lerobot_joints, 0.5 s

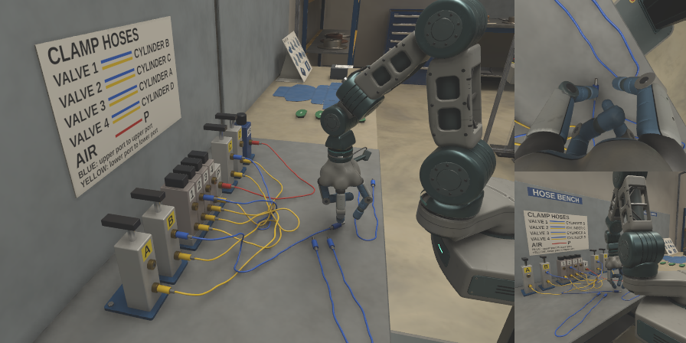R joints -39 65 7 137 3 40 -123, 399 -17 52, -9 0 -100, -8 100 0, 16, tips 0 -18 157, 41 0 158, 0 17 158, 23 0 99. Torso joints 577. Base. Camera 407 831 606, 22 -86 -46, -97 -24 -1
{"j1.pos": -39.0, "j2.pos": 65.4, "j3.pos": 7.2, "j4.pos": 137.2, "j5.pos": 3.3, "j6.pos": 40.3, "j7.pos": -122.9, "grip.pos": 10, "thumb_x.pos": 0.0, "thumb_y.pos": -17.8, "thumb_z.pos": 157.3, "index_x.pos": 41.0, "index_y.pos": 0.0, "index_z.pos": 157.6, "middle_x.pos": 0.0, "middle_y.pos": 17.4, "middle_z.pos": 157.7, "ring_x.pos": 23.4, "ring_y.pos": 0.0, "ring_z.pos": 98.7, "t1.pos": 576.6, "forward.pos": 0.0, "left.pos": 0.0, "turn_left.pos": 0.0}

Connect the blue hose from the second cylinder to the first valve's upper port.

{"j1.pos": -38.4, "j2.pos": 60.2, "j3.pos": 6.8, "j4.pos": 136.7, "j5.pos": 4.8, "j6.pos": 39.9, "j7.pos": -141.7, "grip.pos": 10, "thumb_x.pos": 0.0, "thumb_y.pos": -17.0, "thumb_z.pos": 157.3, "index_x.pos": 41.1, "index_y.pos": 0.0, "index_z.pos": 157.9, "middle_x.pos": 0.0, "middle_y.pos": 16.8, "middle_z.pos": 157.6, "ring_x.pos": 23.4, "ring_y.pos": 0.0, "ring_z.pos": 99.0, "t1.pos": 575.9, "forward.pos": 0.0, "left.pos": 0.0, "turn_left.pos": 0.0}
